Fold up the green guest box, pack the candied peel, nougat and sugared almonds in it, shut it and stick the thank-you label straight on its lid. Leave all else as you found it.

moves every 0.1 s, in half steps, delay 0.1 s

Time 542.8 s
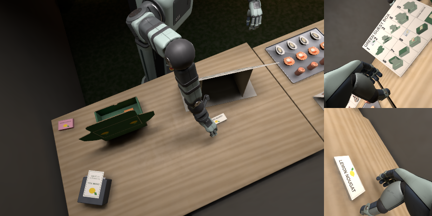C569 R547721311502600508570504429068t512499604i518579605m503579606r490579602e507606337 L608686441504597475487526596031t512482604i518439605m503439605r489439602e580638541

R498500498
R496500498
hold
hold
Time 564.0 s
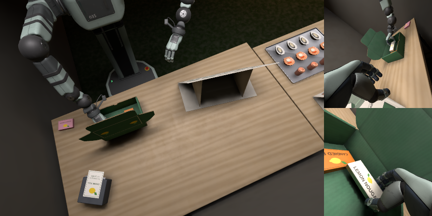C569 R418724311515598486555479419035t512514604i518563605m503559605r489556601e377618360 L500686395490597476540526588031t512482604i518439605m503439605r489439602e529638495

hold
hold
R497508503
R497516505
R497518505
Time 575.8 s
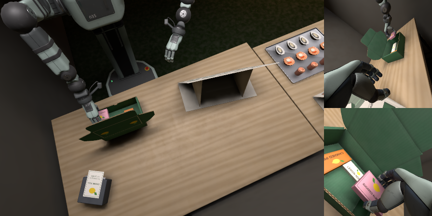C569 R410707323500600500533500406050t512508605i518570605m503570605r490570602e380595370 L500686395490597476540526588031t512482604i518439605m503439605r489439602e529638495

R550536522
R531554517
R516564512
R503562507
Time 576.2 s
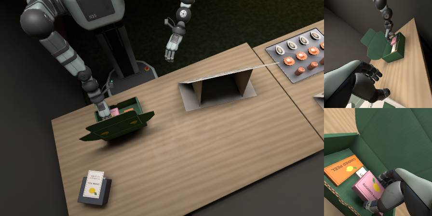C569 R419716327500600501534501406050t512508605i518570605m503570605r490570602e389602370 L500686395490597476540526588031t512482604i518439605m503439605r489439602e529638495

R499548504
R497524503
R497506503t501521497m500495500r501497500
hold
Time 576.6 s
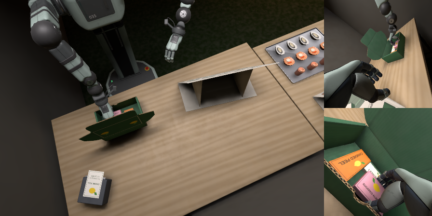C569 R420724328500600501534501406050t512508605i518570605m503570605r490570602e392610367 L500686395490597476540526588031t512482604i518439605m503439605r489439602e529638495

hold
hold
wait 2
R496498499
hold
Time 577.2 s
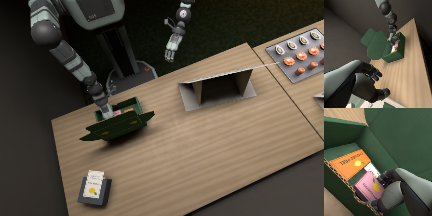C569 R420724328500600501534500406050t512508605i518570605m503571605r490570602e392611367 L500686395490597476540526588031t512482604i518439605m503439605r489439602e529638495

hold
hold
R498504502t502521497i499487499
R498510502
R498516502
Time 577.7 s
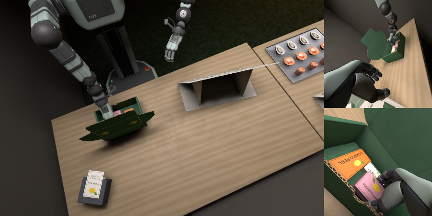C569 R420725328500600501534500406050t513508605i518570605m503570605r490570602e392611367 L500686395490597476540526588031t512482604i518439605m503439605r489439602e529638495

R498518502
R498516500
R501512496
R503506488
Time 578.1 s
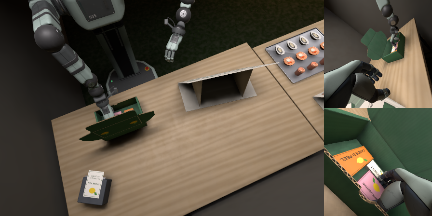C569 R420729327500600501534500406050t513508605i517570605m503570605r490570602e392614366 L500686395490597476540526588031t512482604i518439605m503439605r489439602e529638495

R504504482
R504502482
R503502488
R501502494
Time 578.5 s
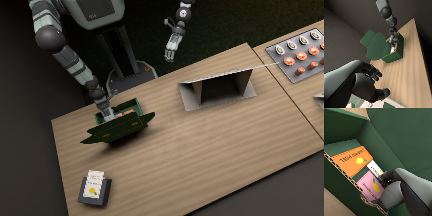C569 R421729324500600500534500406050t514508605i517570605m503570605r490570602e392616366 L500686395490597476540526588031t512482604i518439605m503439605r489439602e529638495

hold
hold
R498502500500498500500t500520497i500488499
R498500500t500510500i500494500m500498500r500499500
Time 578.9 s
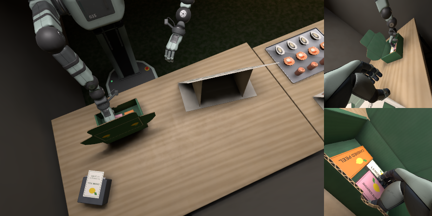C569 R421729324500600500534500406050t514508605i517570605m503570605r490570602e392616366 L500686395490597476540526588031t512482604i518439605m503439605r489439602e529638495

R500496502498496500500t501500500i500501500m500501500r500501500
R500496502497498497500t500499500
R497496503495500497500i500501500m500501500r500501500
R495496505487500495500t499500500i500501500m500501500r500501500
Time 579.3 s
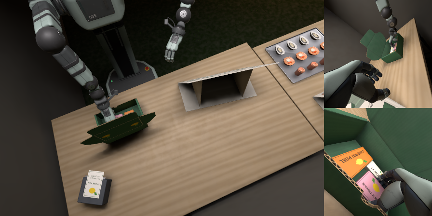C569 R421729324501600498535497407053t514506605i517571605m503571605r490570602e393616366 L500686395490597476540526588031t512482604i518439605m503439605r489439602e529638495

R497494505477500491500t500499500i500502500m500502500r500502500
R497494505474500490500t500497500i500503500m500503500r500504500
R497496503476500490500r500503500
R498498500481500492500
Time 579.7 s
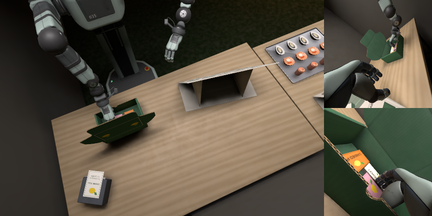C569 R421727324507598482535481408057t514504605i517574606m503573605r490573602e394617366 L500686395490597476540526588031t512482604i518439605m503439605r489439602e529638495

R501500496487500495500t500498500
R501500494
R502498492t500500499
R499498494t500501500m500501500r500501500
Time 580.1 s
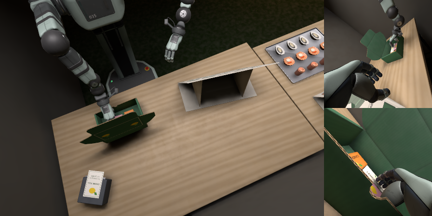C569 R422727322510596475534473410061t514501605i517575606m503574605r490574602e394620366 L500686395490597476540526588031t512482604i518439605m503439605r489439602e529638495

R498498498
R498490502t500501500
R497478503t500502500
R498458500504500501500
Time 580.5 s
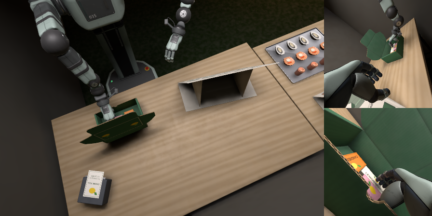C569 R422726322510596475534473410060t514502604i517575606m503575605r490575602e394619366 L500686395490597476540526588031t512482604i518439605m503439605r489439602e529638495

R501442494508500502500t500501500
R503432488508500502500
R503434488507500504500t499500500
R500440490
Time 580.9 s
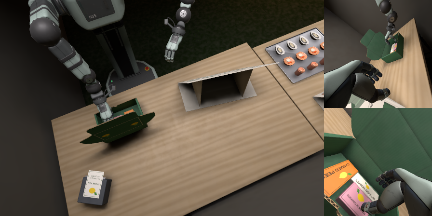C569 R423714320509597479534477409059t514503604i517575606m503575605r490575602e392609368 L500686395490597476540526588031t512482604i518439605m503439605r489439602e529638495

R499450494
R499470496
hold
hold
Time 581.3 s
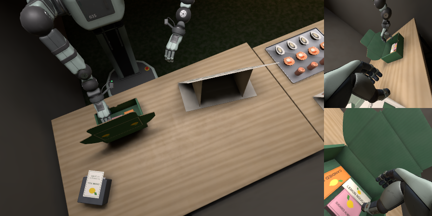C569 R423706319507598480535479409059t513503604i517575606m503575605r490575602e390600371 L500686395490597476540526588031t512482604i518439605m503439605r489439602e529638495

R498478500t500503500i500499500m500498500r499499500
R497454497497498497500t500506500i500496500m500495500r499496500
R495432495495498497500i500492500
R495418493493498496500t500505500i500496500m500495500r500495500
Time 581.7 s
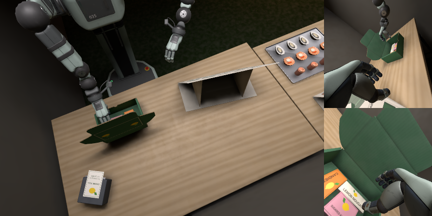C569 R423700318509597479535477409053t513507604i517572606m503572605r489573602e389596372 L500686395490597476540526588031t512482604i518439605m503439605r489439602e529638495

R498412491492498498500t500505500i500496500m500495500r500495500
R498412491492500498500t500505500i500496500m500495500r500495500
R500412492493500496500t500505500m500499500
R500412492493498496500t499500500i500499500m500499500r500499500
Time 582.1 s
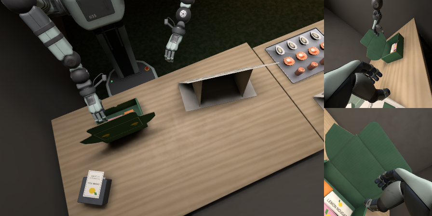C569 R423681316510596474535472411042t513512604i517566606m503566605r489567602e385585379 L500686395490597476540526588031t512482604i518439605m503439605r489439602e529638495

R500414490493498496500t500501500i500499500m500499500r500499500
R502418482493498496500
R508426465493500496500
R514440446494500499500
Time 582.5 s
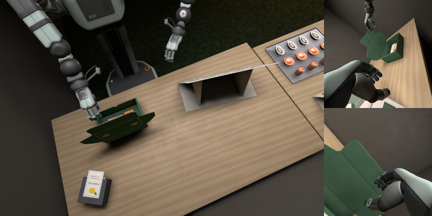C569 R424663313513594469536466413040t513513604i517565606m503566605r489566602e379576387 L500686395490597476540526588031t512482604i518439605m503439605r489439602e529638495

R520466439496500499500
R521492443497500497500
R516516458
R508530473
